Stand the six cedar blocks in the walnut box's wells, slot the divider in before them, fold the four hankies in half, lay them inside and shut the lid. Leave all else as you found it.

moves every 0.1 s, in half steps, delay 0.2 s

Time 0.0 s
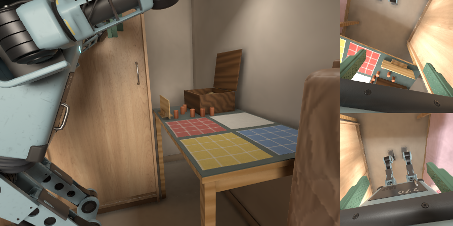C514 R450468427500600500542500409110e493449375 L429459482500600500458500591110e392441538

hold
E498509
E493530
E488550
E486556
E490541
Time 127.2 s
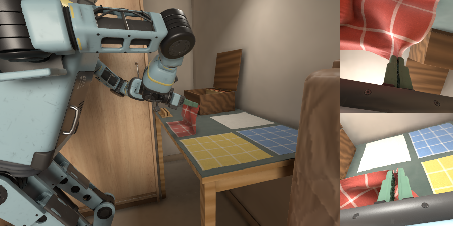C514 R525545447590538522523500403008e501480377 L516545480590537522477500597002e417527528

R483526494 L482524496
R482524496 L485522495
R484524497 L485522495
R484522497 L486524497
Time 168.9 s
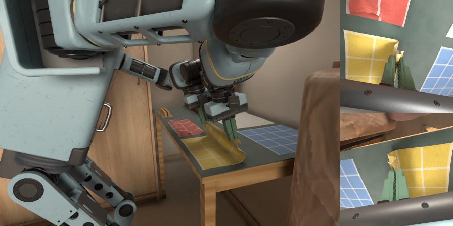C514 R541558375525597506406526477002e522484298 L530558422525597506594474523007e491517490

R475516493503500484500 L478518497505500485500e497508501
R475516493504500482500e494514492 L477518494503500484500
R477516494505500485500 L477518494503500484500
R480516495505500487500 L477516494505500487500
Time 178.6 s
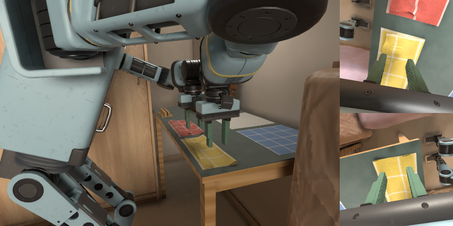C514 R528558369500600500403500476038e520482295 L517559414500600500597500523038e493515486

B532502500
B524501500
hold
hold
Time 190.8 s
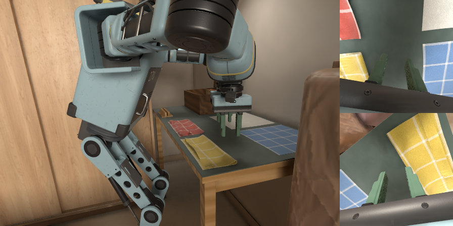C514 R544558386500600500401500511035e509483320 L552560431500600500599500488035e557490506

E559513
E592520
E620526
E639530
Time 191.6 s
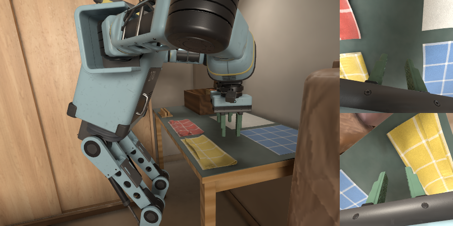C514 R544558386500600500401500511035e509483320 L552560431500600500599500488035e557490506

E561513
hold
hold
hold
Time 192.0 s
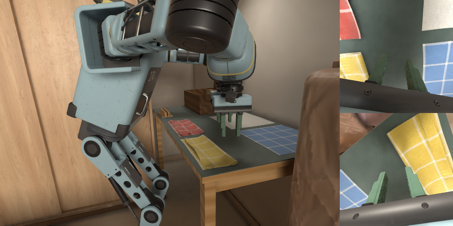C514 R544558386500600500401500511035e509483320 L552560431500600500599500488035e557490506

hold
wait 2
R525504530500492500506 L512502527500492500506
R553508561500484500500 L523502554500484500500
R565510580500482500500 L530504569500482500500
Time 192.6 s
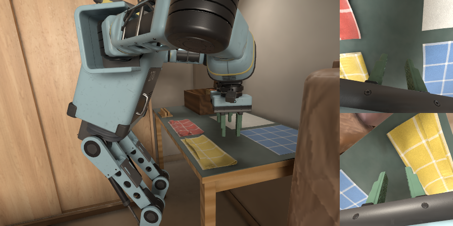C514 R544558386500600500401500511035e509483320 L552560431500600500599500488035e557490506

R564510578500482500500 L528504569500482500500
R560508575500482500500 L526506567500480500500
R558506573500480500500e556502577 L528504565500480500500e492494564
R560508573500480500500 L528504567500482500500e491490561
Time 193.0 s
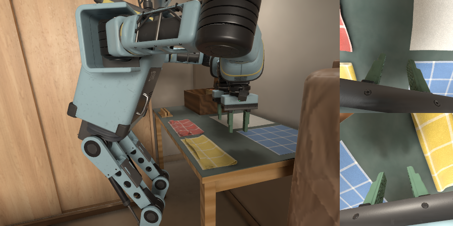C514 R556560401500600500400500499041e524485333 L557561444500600500600500501041e557490519

R562508574500482498500 L530504567500482500500
R562506574500482498500 L529506565500482502500
R560504573500482500500 L529504565500482502500
R552506577 L530506569500488500500
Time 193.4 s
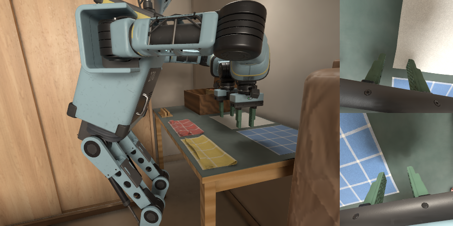C514 R569562416500600500401500485041e535486350 L563562458500600500599500515041e555489533

R541510578 L532508571
R535514577 L534510573e477494552
R533514577 L536510575e476492548
R533512577 L538512574e476496544
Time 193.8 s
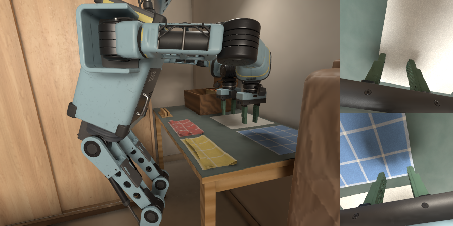C514 R580563433499600499403499477041e541490369 L570563473500600499597501524041e550489545

R535512577 L540514570
R536514575500500498500 L538514572
R532514569 L536512569
R520522544 L520522544
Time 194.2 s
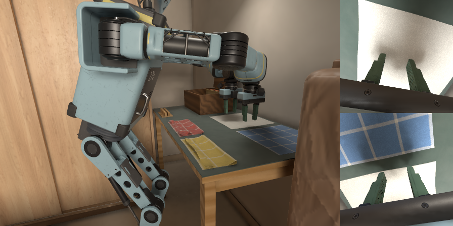C514 R587566449499600500403499477041e542493390 L578566488499600500597501523041e545489555

R509528517 L505528514
R504522498 L498520500
hold
hold
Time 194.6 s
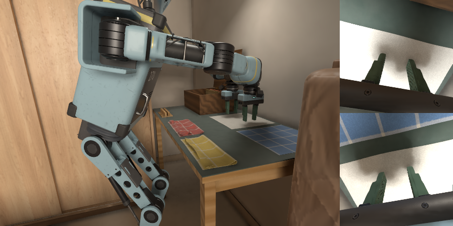C514 R592570460499600500403499477041e539497407 L583571498499600499597501523041e542491559

hold
R500504500 L500504500
R502508498 L500508500
R502512498 L500510502
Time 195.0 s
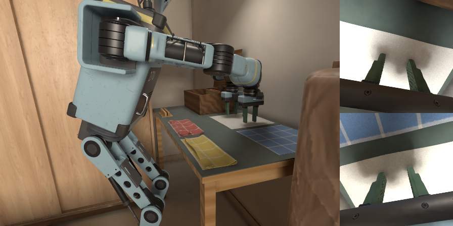C514 R592571459500600500403500477041e539498407 L582571498500600500597500523041e542491559

R500510500 L502510502
R500508500 L502510502
R500508500 L500508500
hold
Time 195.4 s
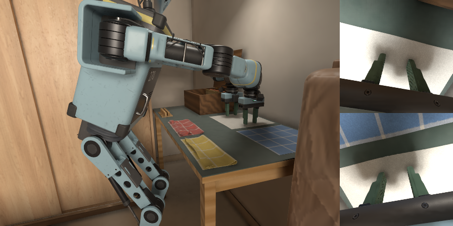C514 R592574459500600500403500477041e538499408 L582573498500600500597501523041e542492559

hold
R498504500500500500494 L500502500500500500494
hold
hold
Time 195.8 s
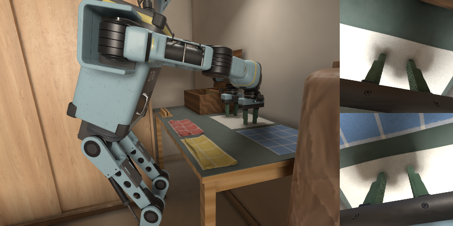C514 R592574459500600500403500477041e538499408 L582574498500600500597500523041e542492559

hold
R500504500500500500496 L500502500500500500496
hold
hold
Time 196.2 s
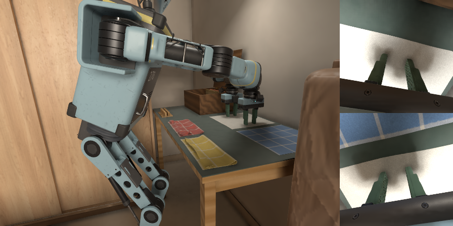C514 R592574459500600500403500477035e538499408 L582574498500600500597500523035e542492559

R502504500500500500495 L500502500500500500495
hold
L502502500
R500504500500500500495 L502502500500500502496
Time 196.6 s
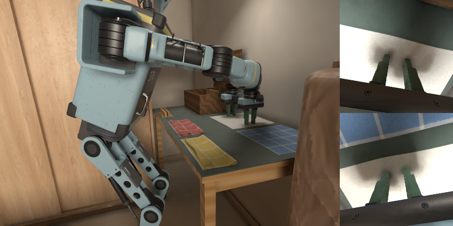C514 R592574459500600500403500477027e538499408 L582574498500600500597500523026e542492559

hold
L500502500500500500500
hold
R500504500500500500495 L500502500500500500495
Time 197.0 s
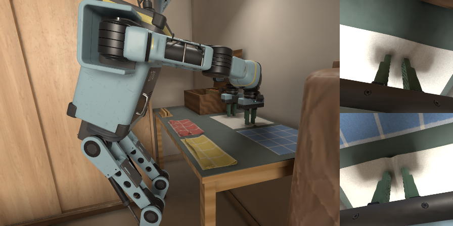C514 R592574459500600500403500477022e538499408 L582574498499600500597501523022e542492558

hold
hold
hold
R500504500500500500495 L500502500500500500495
hold
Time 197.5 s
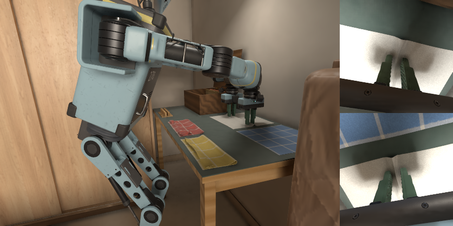C514 R592574459500600500403500477018e538499408 L582574498500600500597500523017e542492558

hold
hold
R500504500500500500496 L500502500500500500496
hold
hold
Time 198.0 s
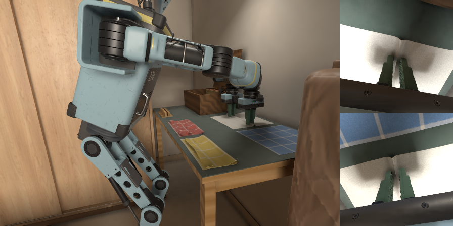C514 R592574459500600500403500477013e538499408 L582574498500600500597500523013e542492558

hold
R500504500500500500497 L500502500500500502497
hold
R500504500500500500505 L500502500500500500505
hold
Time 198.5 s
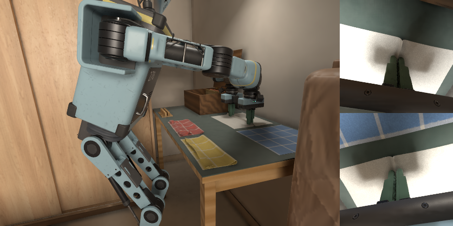C514 R592574459500600500403500477002e538499408 L582574498500600500597500524002e542492558

R500504500500500500495 L500502500500500500495
hold
hold
hold
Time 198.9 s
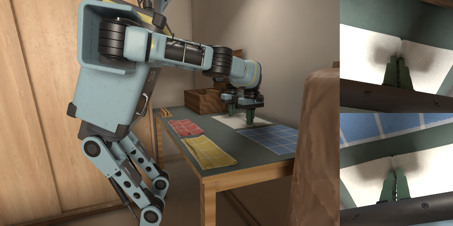C514 R592574459500600500403500477002e538499408 L582574498500600500597500524002e542492559

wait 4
R500496500 L502494500
R500488500 L502486500e502486500
R500480500 L502480500
R498476500 L500478500
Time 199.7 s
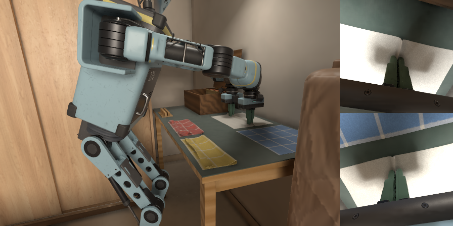C514 R592574459500600500403500477002e538499407 L582573498500600500597500523002e542492559

R500468502 L498466500
R502456502 L500452500
R502448502 L500446500
R500446502 L500448500
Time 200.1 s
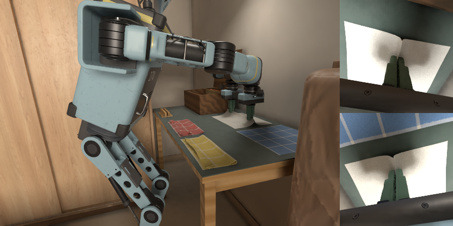C514 R592567459500600500403500477002e539496405 L582567498500600500597500524002e542489559

R498444500 L500448502
R498446498 L500448502
R498446498 L498448500e500472502
R498448500 L498450498
